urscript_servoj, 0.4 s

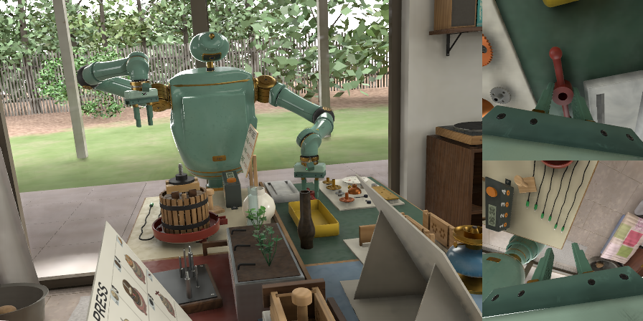R joints 138 58 -112 112 152 -116 60, 420 -286 1134, -1 0 -100, 49 -87 0, 36. L joints 62 46 -67 85 98 -102 39, 516 301 818, 0 0 -100, -48 -88 0, 33. Torso joints 318. Base. Camera 2055 -171 1332, -97 14 -22, 15 99 -7
servoj([2.4014, 1.0101, -1.9517, 1.9599, 2.6612, -2.0281, 1.0548]) # right
rq_move(172) # right
servoj([1.0869, 0.7945, -1.1725, 1.4810, 1.7079, -1.7717, 0.6739]) # left
rq_move(179) # left
set_torso([0.318])
set_base([0.000, 0.000, 0.0000])

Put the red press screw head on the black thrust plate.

servoj([2.4024, 1.0114, -1.9517, 1.9614, 2.6615, -2.0285, 1.0554]) # right
servoj([1.1080, 0.8086, -1.1724, 1.5060, 1.7386, -1.8022, 0.6974]) # left
rq_move(255) # left
set_base([0.000, 0.000, 0.0001])
